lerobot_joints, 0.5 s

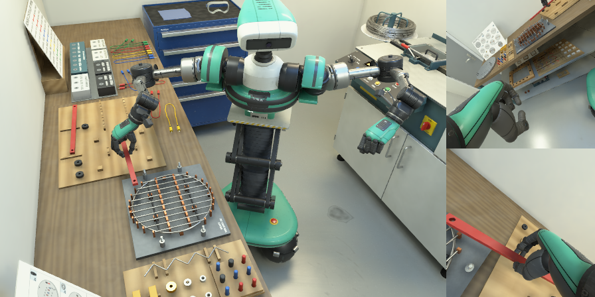R joints 56 79 -38 114 49 -99 83, 486 -442 91, 1 0 -100, 52 -85 1, 12, tips 14 32 124, 24 59 126, 7 60 126, -10 43 56, -22 42 51. L joints 74 112 -54 112 129 -71 -46, 370 420 164, 1 0 -100, -68 73 -1, 5, tips 18 -32 106, 18 -61 108, 6 -44 74, -10 -41 66, -22 -39 59. Torso joints 217. Base. Camera 1446 130 965, -76 -16 -63, -22 98 1
{"right_j1.pos": 56.4, "right_j2.pos": 78.5, "right_j3.pos": -38.3, "right_j4.pos": 114.1, "right_j5.pos": 48.7, "right_j6.pos": -98.9, "right_j7.pos": 83.0, "right_grip.pos": 13, "right_thumb_x.pos": 14.2, "right_thumb_y.pos": 32.2, "right_thumb_z.pos": 124.3, "right_index_x.pos": 23.9, "right_index_y.pos": 59.2, "right_index_z.pos": 125.9, "right_middle_x.pos": 6.8, "right_middle_y.pos": 60.0, "right_middle_z.pos": 125.5, "right_ring_x.pos": -10.4, "right_ring_y.pos": 43.1, "right_ring_z.pos": 55.6, "right_little_x.pos": -22.0, "right_little_y.pos": 41.7, "right_little_z.pos": 51.2, "left_j1.pos": 74.3, "left_j2.pos": 111.8, "left_j3.pos": -54.3, "left_j4.pos": 111.9, "left_j5.pos": 129.2, "left_j6.pos": -70.9, "left_j7.pos": -46.0, "left_grip.pos": 5, "left_thumb_x.pos": 17.8, "left_thumb_y.pos": -32.4, "left_thumb_z.pos": 106.0, "left_index_x.pos": 18.2, "left_index_y.pos": -61.4, "left_index_z.pos": 108.3, "left_middle_x.pos": 6.4, "left_middle_y.pos": -43.6, "left_middle_z.pos": 74.0, "left_ring_x.pos": -9.5, "left_ring_y.pos": -40.5, "left_ring_z.pos": 65.6, "left_little_x.pos": -21.5, "left_little_y.pos": -39.4, "left_little_z.pos": 59.2, "t1.pos": 217.2, "forward.pos": 0.0, "left.pos": 0.0, "turn_left.pos": 0.0}

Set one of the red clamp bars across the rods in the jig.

{"right_j1.pos": 69.2, "right_j2.pos": 53.8, "right_j3.pos": -48.7, "right_j4.pos": 108.9, "right_j5.pos": 38.0, "right_j6.pos": -115.0, "right_j7.pos": 88.9, "right_grip.pos": 0, "right_thumb_x.pos": 18.2, "right_thumb_y.pos": 54.2, "right_thumb_z.pos": 116.3, "right_index_x.pos": 21.7, "right_index_y.pos": 47.5, "right_index_z.pos": 121.7, "right_middle_x.pos": 5.9, "right_middle_y.pos": 49.7, "right_middle_z.pos": 121.0, "right_ring_x.pos": -10.7, "right_ring_y.pos": 43.5, "right_ring_z.pos": 55.4, "right_little_x.pos": -21.6, "right_little_y.pos": 41.7, "right_little_z.pos": 51.2, "left_j1.pos": 74.2, "left_j2.pos": 111.8, "left_j3.pos": -54.6, "left_j4.pos": 111.9, "left_j5.pos": 129.2, "left_j6.pos": -70.7, "left_j7.pos": -46.2, "left_grip.pos": 6, "left_thumb_x.pos": 17.9, "left_thumb_y.pos": -31.7, "left_thumb_z.pos": 106.5, "left_index_x.pos": 18.2, "left_index_y.pos": -60.6, "left_index_z.pos": 108.3, "left_middle_x.pos": 6.4, "left_middle_y.pos": -43.5, "left_middle_z.pos": 74.1, "left_ring_x.pos": -9.6, "left_ring_y.pos": -40.2, "left_ring_z.pos": 65.3, "left_little_x.pos": -21.1, "left_little_y.pos": -39.7, "left_little_z.pos": 58.4, "t1.pos": 218.4, "forward.pos": 0.0, "left.pos": 0.0, "turn_left.pos": 0.0}
